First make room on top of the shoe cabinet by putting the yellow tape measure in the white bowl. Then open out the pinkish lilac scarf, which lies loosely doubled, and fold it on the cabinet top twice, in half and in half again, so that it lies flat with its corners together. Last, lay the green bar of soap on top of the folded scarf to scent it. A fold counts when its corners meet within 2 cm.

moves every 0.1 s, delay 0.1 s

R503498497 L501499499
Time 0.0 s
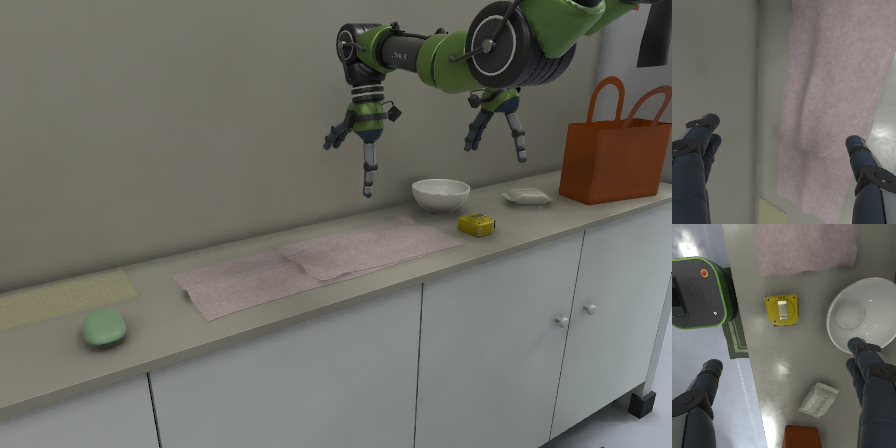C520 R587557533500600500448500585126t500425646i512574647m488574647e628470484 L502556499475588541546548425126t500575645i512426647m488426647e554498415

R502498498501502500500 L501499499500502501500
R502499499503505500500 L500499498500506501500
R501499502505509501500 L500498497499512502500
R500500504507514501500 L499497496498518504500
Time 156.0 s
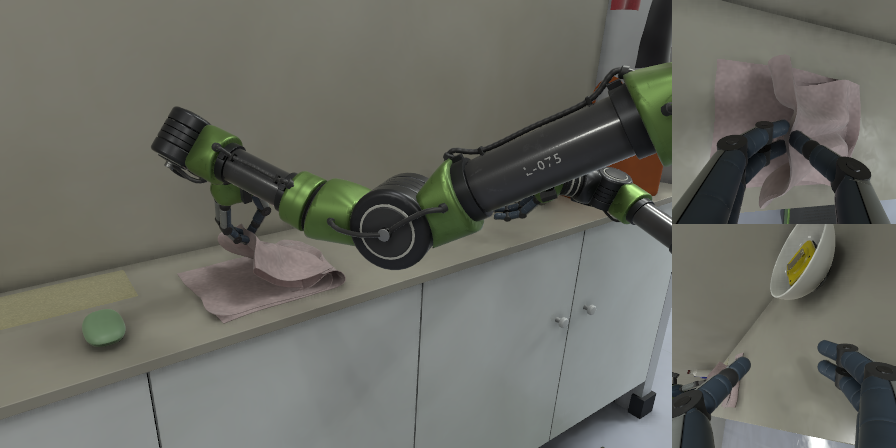C520 R585583523417542537554577533070t500456645i512543647m488543647e675591431 L453579464496592538585483550000t500513645i512497647m488498646e516549396

L494484495513506508500
L494483495514507509500
L494484495514507509500
L494484495513507508500
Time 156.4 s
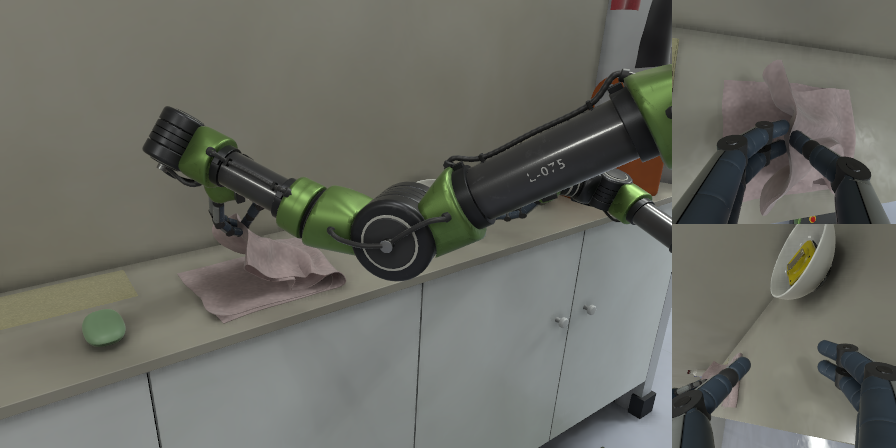C520 R585583523417542537554577533070t500456645i512543647m488543647e675591431 L450574463492585552590484541000t500513645i512497647m488498646e515551393

L495486496511506507500
L496489497508505505500
hold
hold
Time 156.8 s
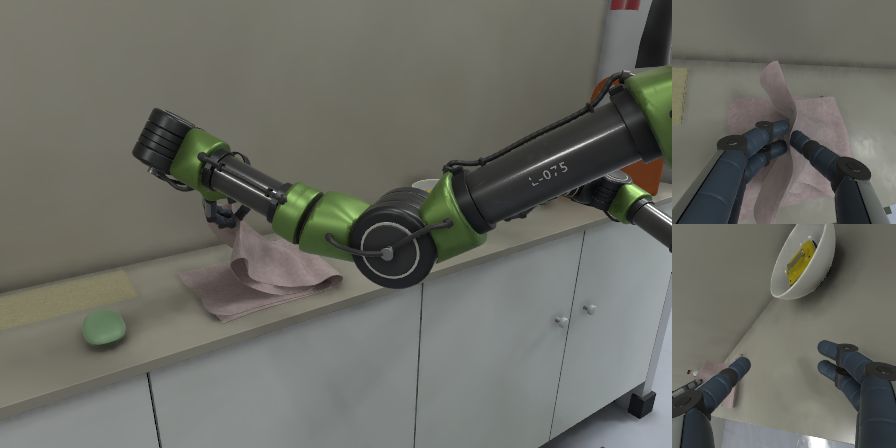C520 R585583523417542537554577533070t500456645i512543647m488543647e675591431 L448570462490578562593486533000t500513645i512497647m488498646e515552390

hold
hold
hold
hold
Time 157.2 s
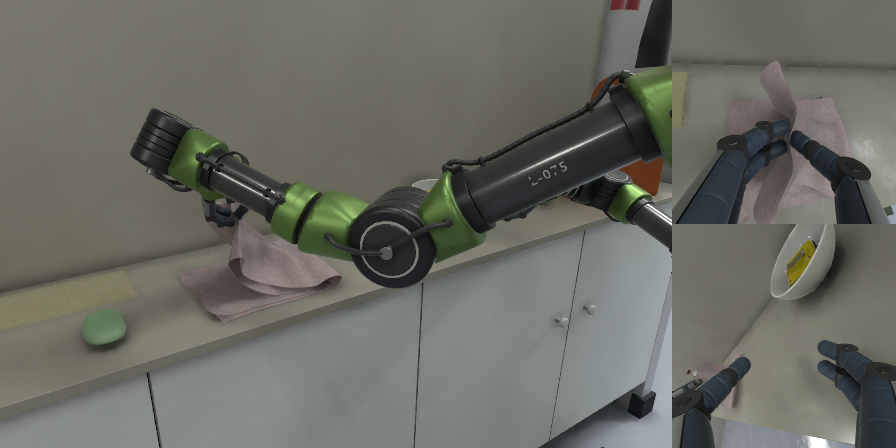C520 R585583523417542537554577533070t500456645i512543647m488543647e675591431 L448570462490577563593486533000t500513645i512497647m488498646e515551390

hold
hold
hold
hold
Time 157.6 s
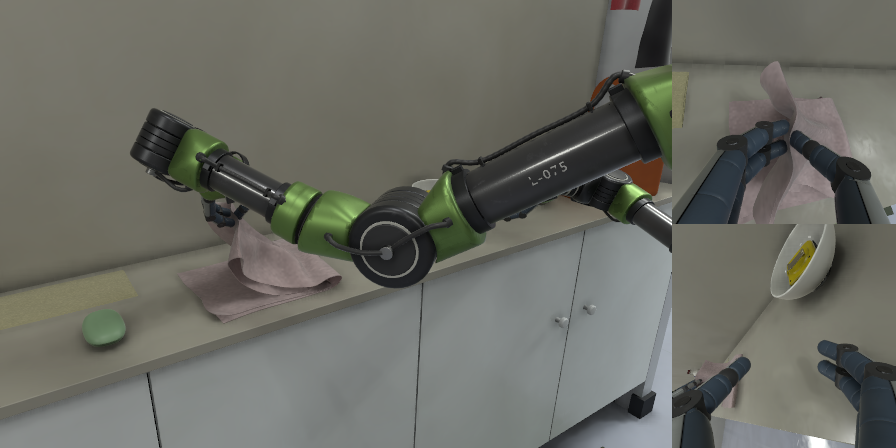C520 R585583523417542537554577533070t500456645i512543647m488543647e675591431 L448570462490577563593486533000t500513645i512497647m488498646e515551390

L500501498498498499500
L499504497495497497500
L496510496491494494500
L494514495487492492500
L491519493484490490500
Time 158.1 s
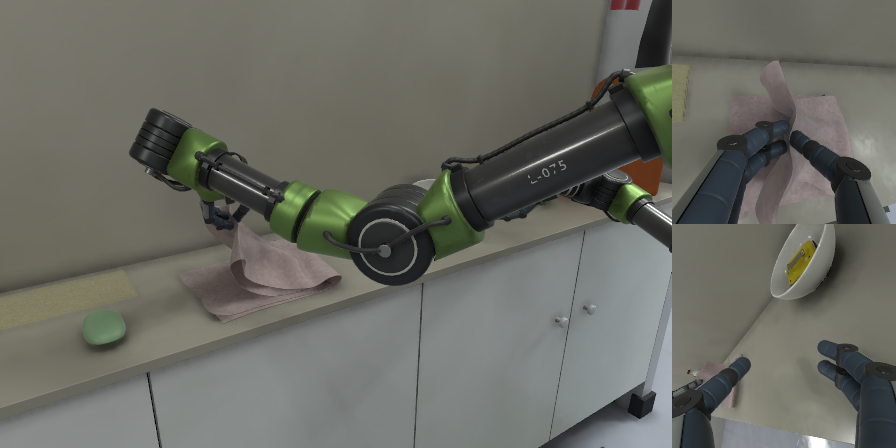C520 R585583523417542537554577533070t500456645i512543647m488543647e675591431 L447571461490580559592485536000t500513645i512497647m488498646e514550390

L490520492484490490500
L489523491487491491500
L488524490490492493500t500490496i500509496m500506498
L487527489493494495500t500491497i500508496m500504498
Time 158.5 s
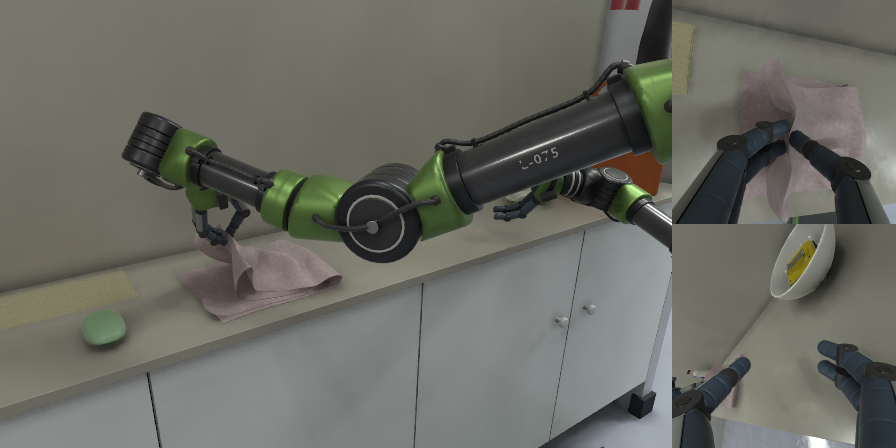C520 R585583523417542537554577533070t500456645i512543647m488543647e675591431 L444578459494590544586482548000t500513645i512497647m488498646e511544393

L486527489496495498500t500490496i500509496m500506498
L487526490t500488495i500510495m500507497
L489524491500498502500t500487494i500511494m500508496
L492518493501498502500t500485493i500512493m500509495
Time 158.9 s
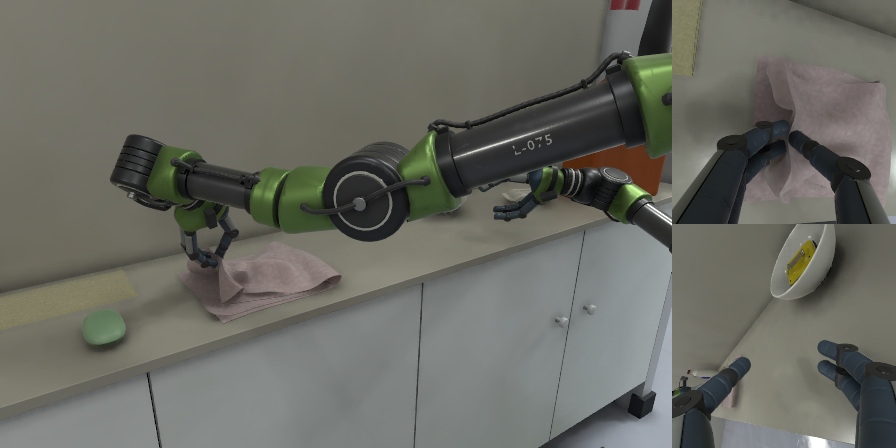C520 R585583523417542537554577533070t500456645i512543647m488543647e675591431 L439588456496593538582481555000t500513645i512498647m488498646e507537392

L495512494501499503500t500487494i500511494m500508496
L498506496t500492497i500508497m500504498
Li500507497
hold
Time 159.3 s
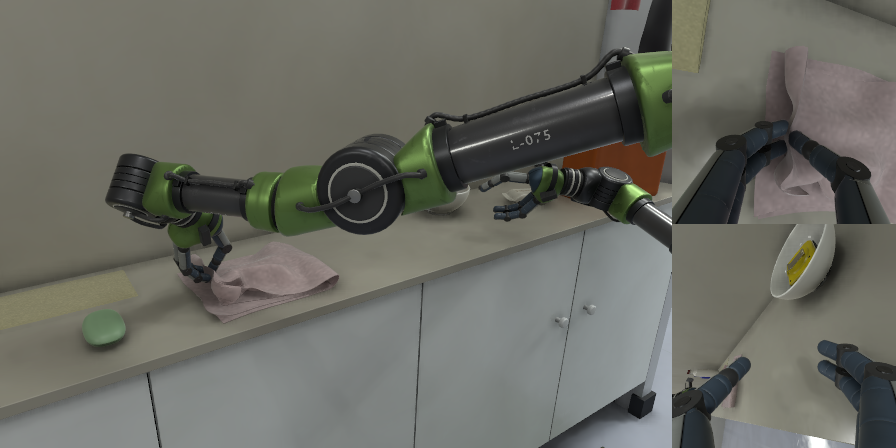C520 R585583523417542537554577533070t500456645i512543647m488543647e675591431 L436593454494592539581482555000t500513645i512497647m488498646e506535391

Lm500504498
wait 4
L503498500
hold
hold
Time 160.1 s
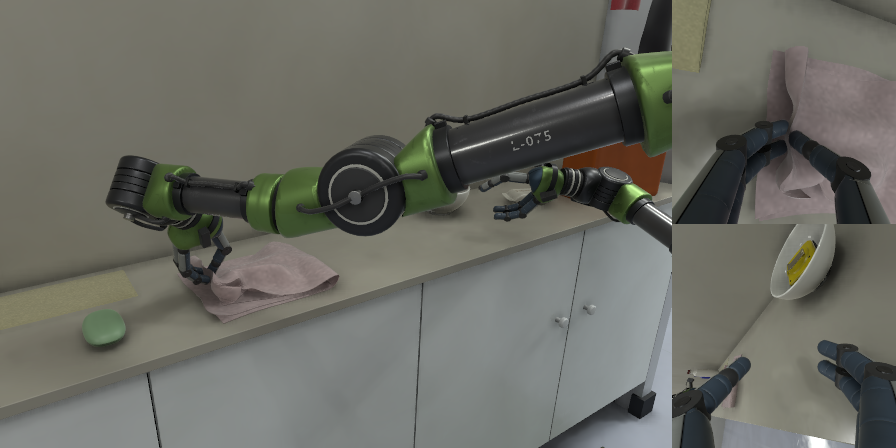C520 R585583523417542537554577533070t500456645i512543647m488543647e675591431 L436593454493592539581483555000t500513645i512497647m488498646e506536391

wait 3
L504495500499500499500
L506490501498501499500
L510483503495503498500
L513477505493504497500
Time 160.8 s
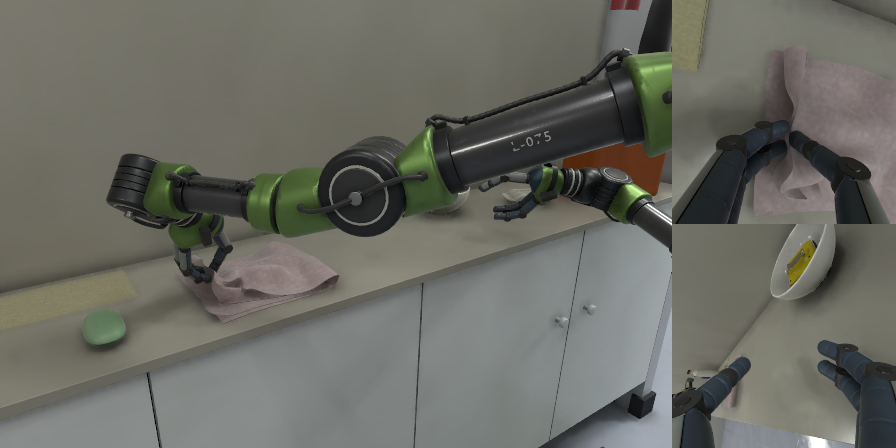C520 R585583523417542537554577533070t500456645i512543647m488543647e675591431 L436593454494592538581483555000t500513645i512497647m488498646e506536392

L516473506492504495500
L518472507492504494500
L518473508493504494500
L518474509494504494500
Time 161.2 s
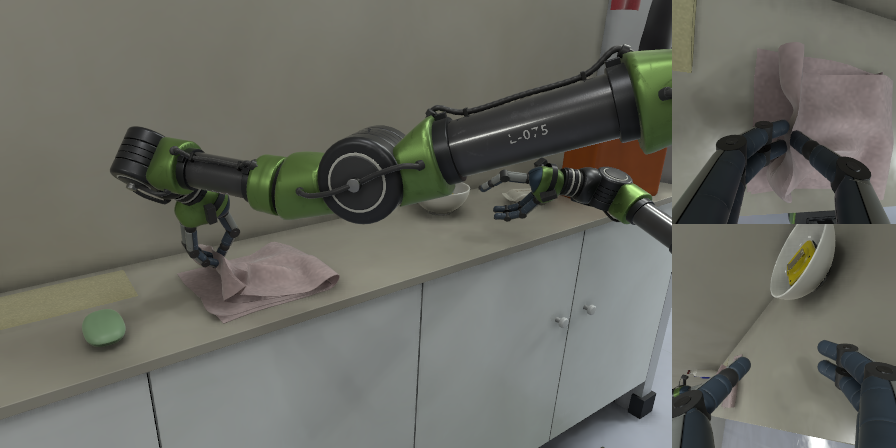C520 R585583523417542537554577533070t500456645i512543647m488543647e675591431 L441585456500595530583483553000t500513645i512497647m488497646e506533395

L516479508495503494500
L513484506496502495500
L509490503
hold
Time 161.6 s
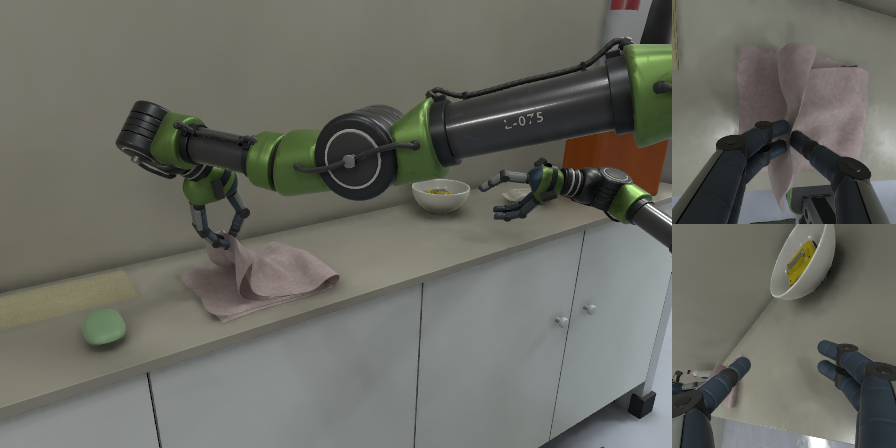C520 R585583523417542537554577533070t500456645i512543647m488543647e675591431 L445578458507597524584481551000t500513645i512497647m488497646e505527399

hold
hold
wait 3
L506498503502500501500
L512497506504499502500
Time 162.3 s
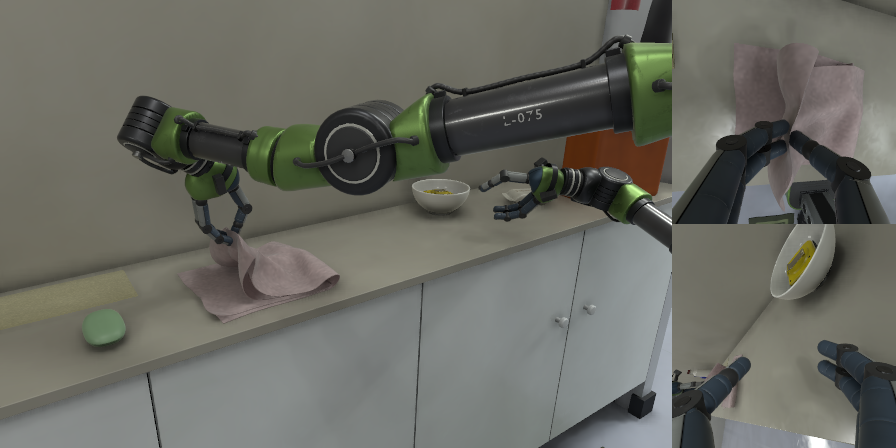C520 R585583523417542537554577533070t500456645i512543647m488543647e675591431 L446577459508597523584481551000t500513645i512497647m488497646e505526399

L522495512507499503500
L530492517508498504500
L538489522509498504500t500491497i500509497m500505498
L543486525508498504500t500489496i500510496m500506497
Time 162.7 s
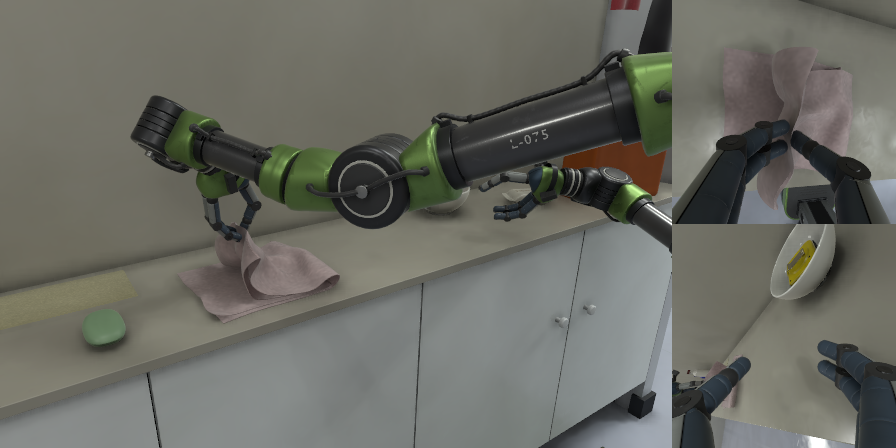C520 R585583523417542537554577533070t500456645i512543647m488543647e675591431 L451576462505596529584480551000t500513645i512497647m488497646e510539399

L546484527506499503500t500488495i500511495m500508497
L548482528504499502500t500486494i500512494m500509496
L549481529t500484493i500513493m500510495
L549480530501500499500t500489496i500509496m500506497
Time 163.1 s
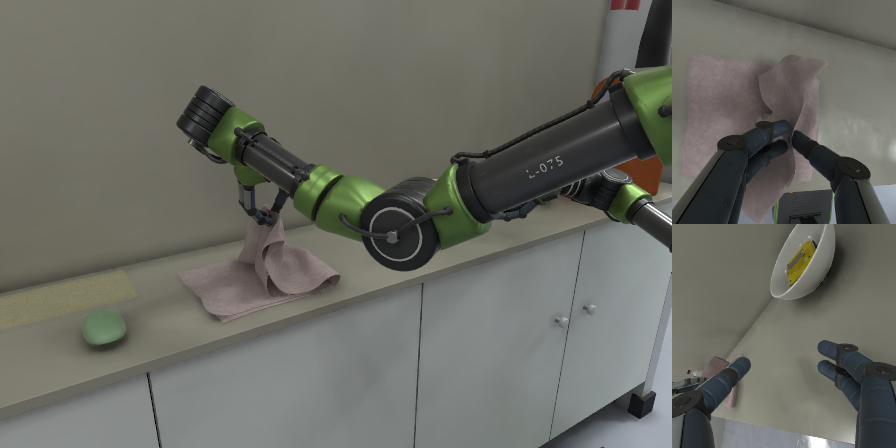C520 R585583523417542537554577533070t500456645i512543647m488543647e675591431 L465572471500593536584480551000t500513645i512498647m488498646e520552400

L550481531499501499500t500492497i500507497m500504498
L550482531498501498500
L552486532496501499500
L552490532495501499500
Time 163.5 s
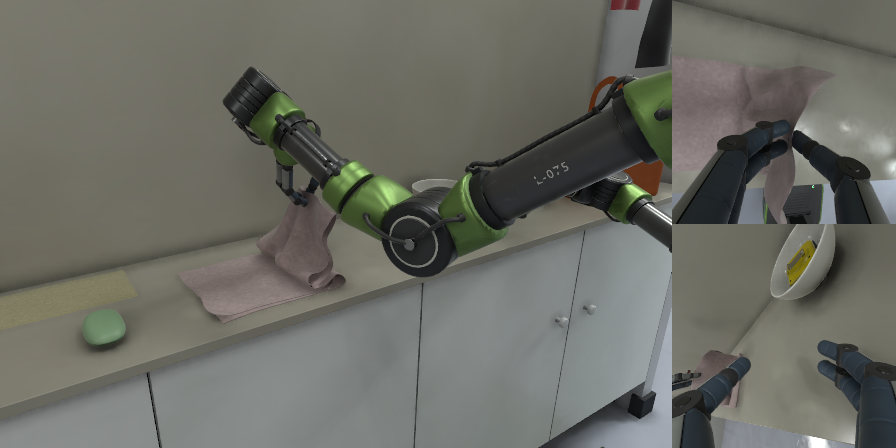C520 R585583523417542537554577533070t500456645i512543647m488543647e675591431 L481566481501593536584480551000t500513645i512498647m488497646e527556405

L552495532495501499500
L551498531495501499500
L548503528496501500500
L545506526497501501500
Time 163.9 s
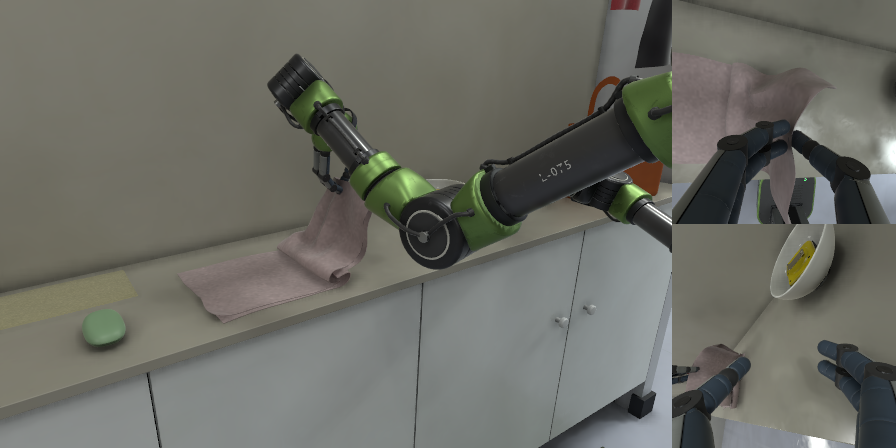C520 R585583523417542537554577533070t500456645i512543647m488543647e675591431 L498564492502595530584482551000t500513645i512498647m488497646e535557413

L541510524
L538511522499500502500
L531509518
L523507513499500501500
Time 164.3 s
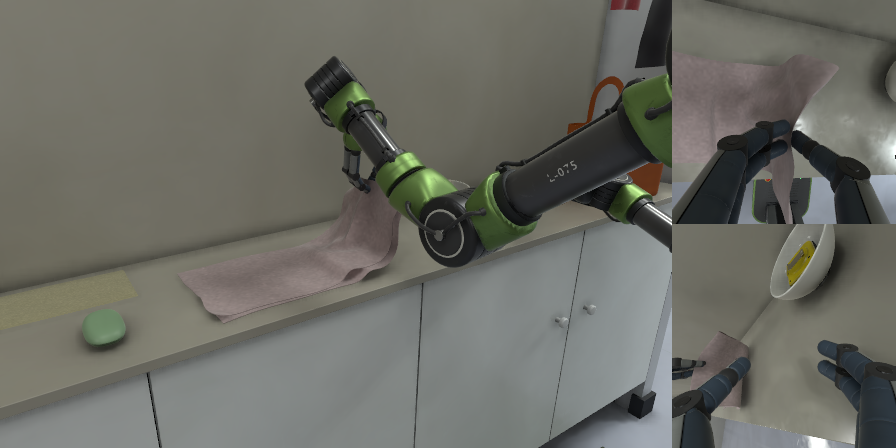C520 R585583523417542537554578533070t500456645i512543647m488543647e675591431 L512567500501596527584484551000t500513645i512498647m488497646e542559417

L514504507
hold
hold
hold
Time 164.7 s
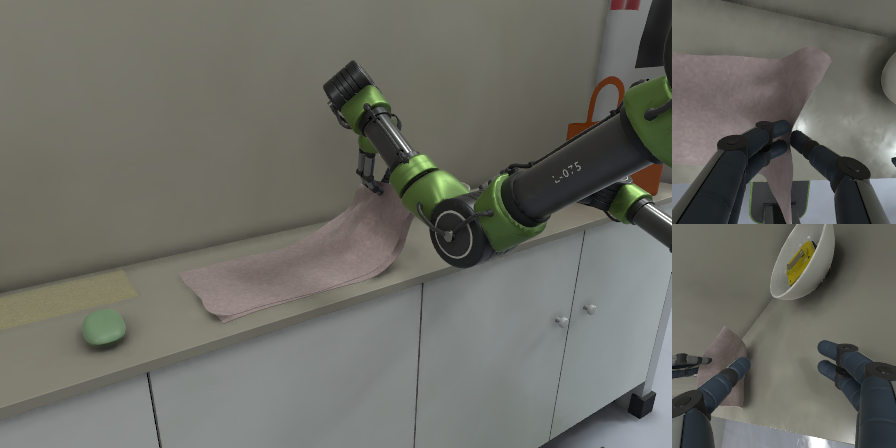C520 R585584523417542537554578533070t500456645i512543647m488543647e675591431 L517569503500597526585486552000t500513645i512498647m488497646e546560418

hold
hold
L500499499
L499500499
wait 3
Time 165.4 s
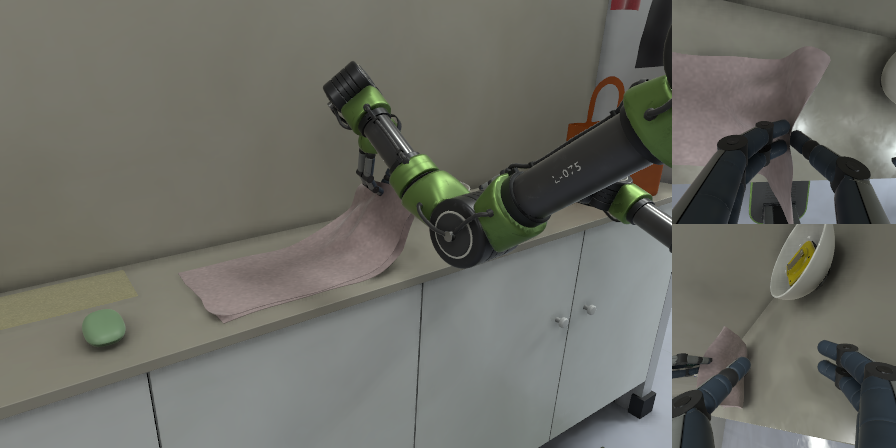C520 R585583523417542537554578533070t500456645i512543647m488543647e675591431 L517569503500596526585486551000t500513645i512498647m488497646e546560418

hold
L494497495
L486494490500500499500
L474491483501500498500
L464490476501500497500
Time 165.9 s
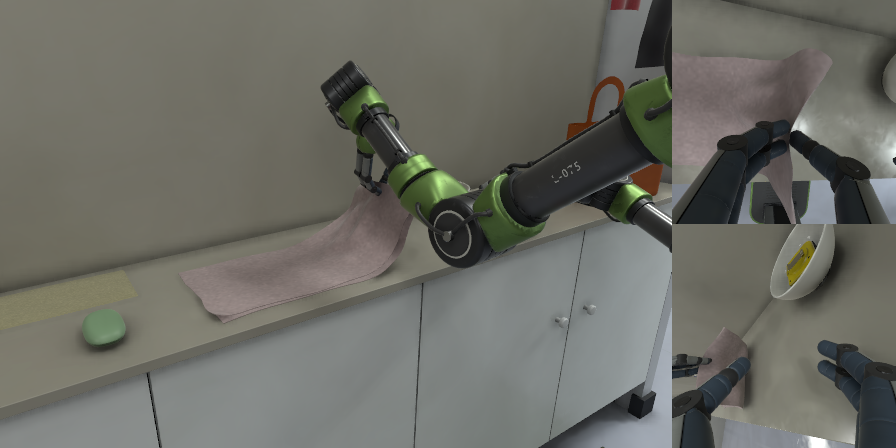C520 R585583523417542537554578533070t500456645i512543647m488543647e675591431 L516568502501596526584485551000t500513645i512498647m488497646e545560418

L457491472502500497500
L453493469502500498500
L452497468503500498500
L452501467503499499500
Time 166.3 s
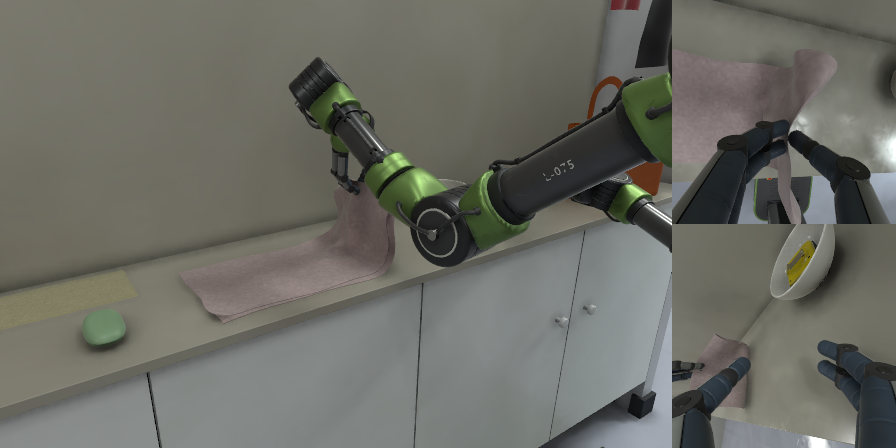C520 R585583523417542537554578533070t500456645i512543647m488543647e675591431 L503566495504596528584482551000t500513645i512498647m488497646e537557414

L453505468503499500500
L453508469503499501500
L454511469
L455513470502500501500
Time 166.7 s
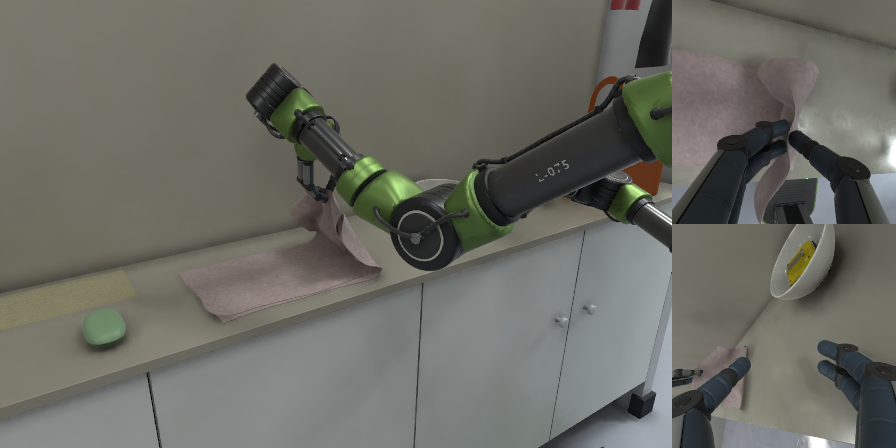C520 R585583523417542537554578533070t500456645i512543647m488543647e675591431 L487567485504595531583479551000t500513645i512498647m488497646e529556408

L457514471
L459514472
L462514474
L464514475498500500500
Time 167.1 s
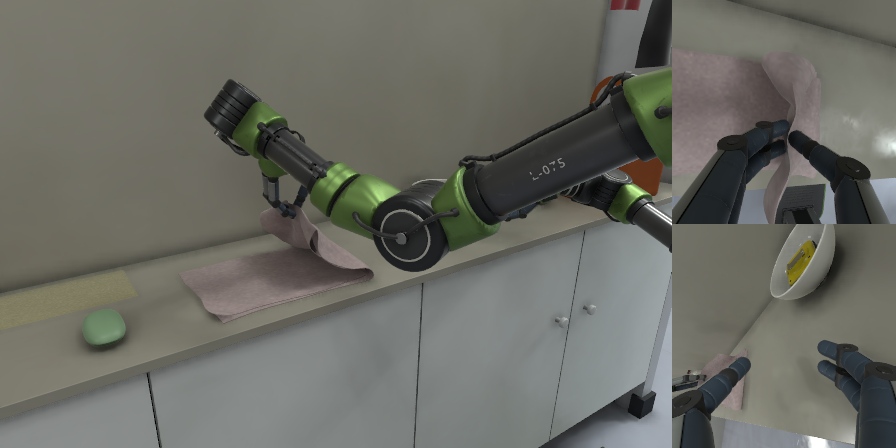C520 R585583523417542537554577533070t500456645i512543647m488543647e675591431 L472572475504594533584479551000t500513645i512498647m488497646e523553403

L466514477
L468512478497500499500
L474510482
L481507486498500499500
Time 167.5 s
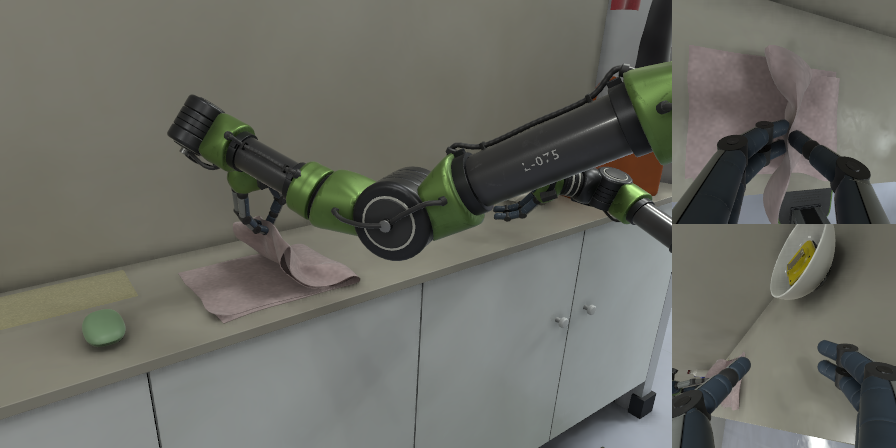C520 R585583523417542537554577533070t500456645i512543647m488543647e675591431 L460577468505595531583479551000t500513645i512498647m488497646e516547400

L490504492
L496501496
hold
hold
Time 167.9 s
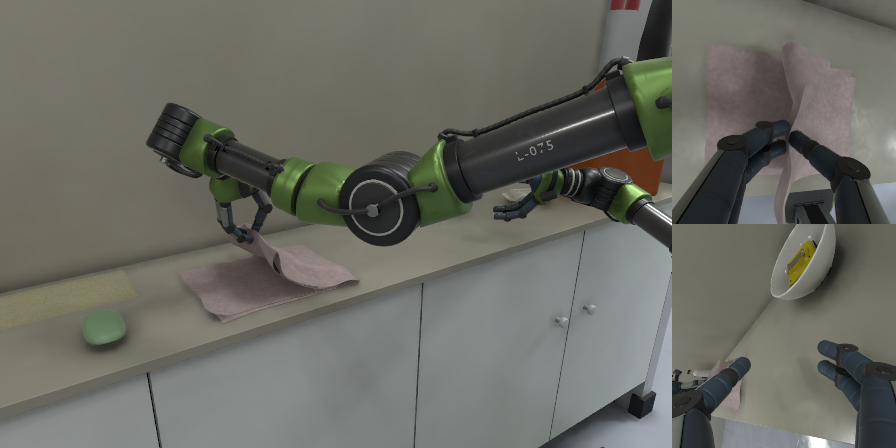C520 R585583523417542537554577533070t500456645i512543647m488543647e675591431 L454579464506595530583479551000t500513645i512498647m488497646e513542399

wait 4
L503498500
hold
hold
hold
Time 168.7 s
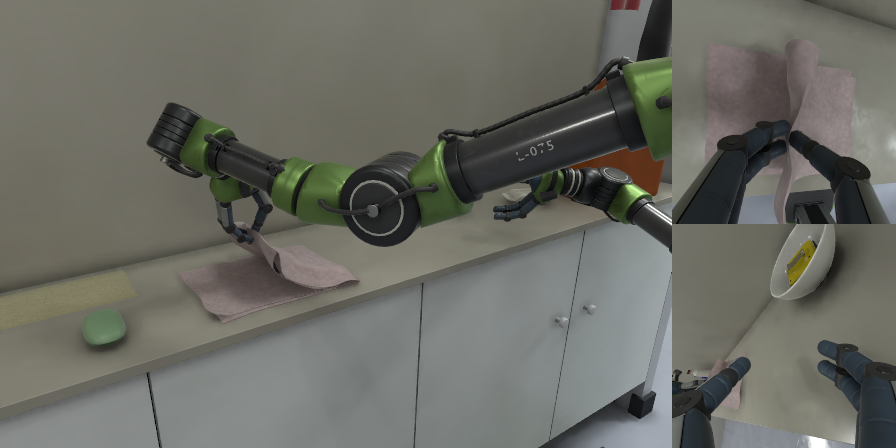C520 R585583523417542537554577533070t500456645i512543647m488543647e675591431 L455579464506595530583479551000t500513645i512498647m488497646e513542399

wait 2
L498498497
L494497495499501500500
L487495491499501499500
L483495488498501499500
L480497486499500500500
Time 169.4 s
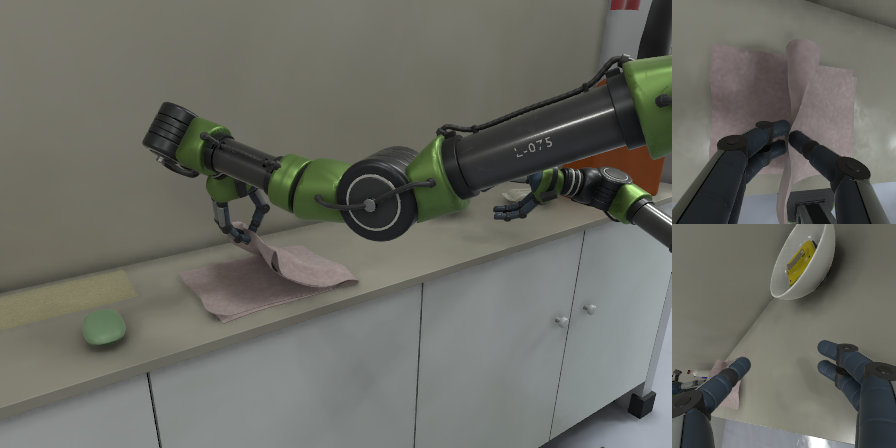C520 R585583523417542537554577533070t500456645i512543647m488543647e675591431 L453578463506595529584479551000t500513645i512498647m488497646e511540399

L480501485500499502500
L481505486501498504500
L482508487502498505500
L486508489502498504500
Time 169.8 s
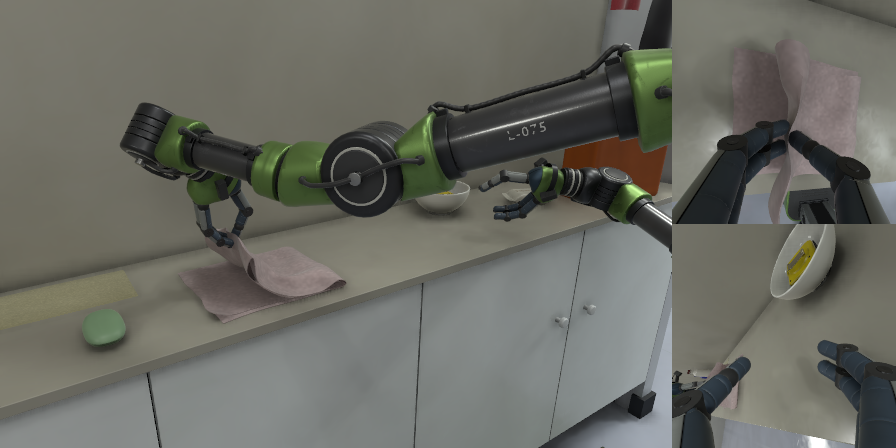C520 R585583523417542537554577533070t500456645i512543647m488543647e675591431 L446579459505596529583480551000t500513645i512498647m488497646e507532397

L490506491502498503500
L495503495501499502500
hold
hold
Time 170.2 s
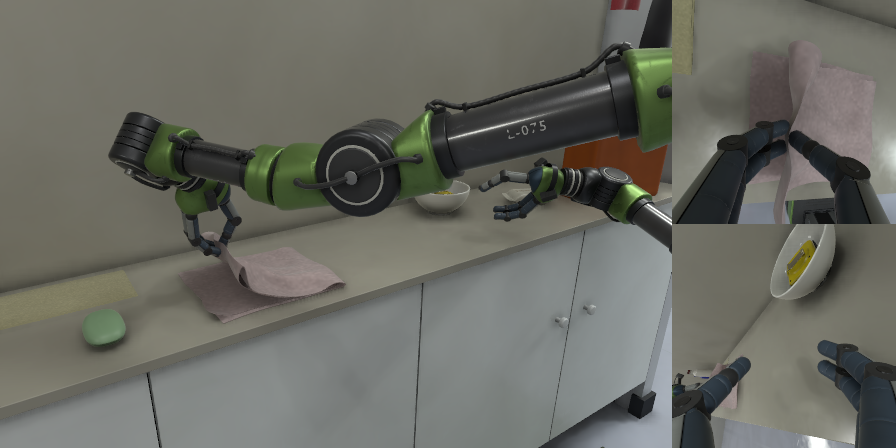C520 R585583523417542537554577533070t500456645i512543647m488543647e675591431 L441582456501595531583482553000t500513645i512498647m488497646e505531395

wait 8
L502498499
R501498500e499504503 Le500503500
Re498508504 Le500507500
Re498513505 L502498499e499512501
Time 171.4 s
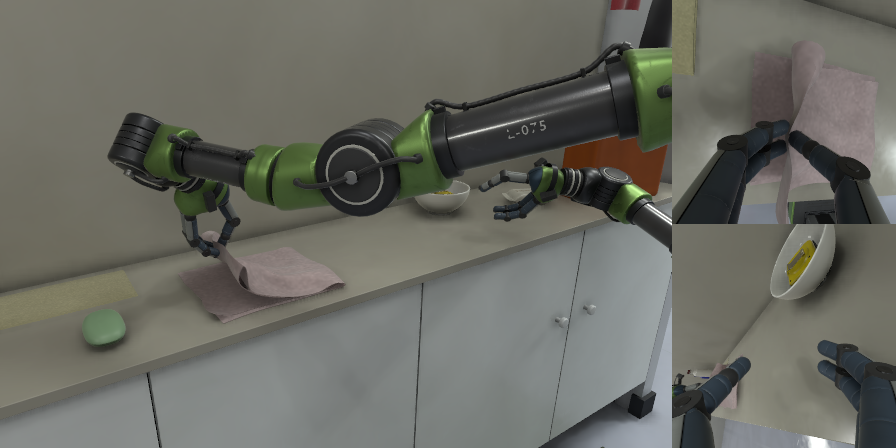C520 R585583523417542537554577533070t500456645i512543647m488543647e675591431 L441582456501595531583482553000t500513645i512498647m488497646e505531395

Re497517506 Le499514501
Re497521507 Le498517501
Re497523508 Le498518501
Re496523508 Le498518501
